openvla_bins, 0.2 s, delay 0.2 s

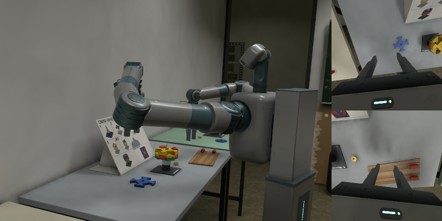R 152 166 1973, -5 99 12, 57 -8 82, 52. L -144 90 1394, -4 99 13, 38 -11 92, 75. Base. Camera 540, 4 -99 -13

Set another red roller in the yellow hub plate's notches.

147 138 155 129 111 125 103 128 128 128 128 128 128 149 128 128 128
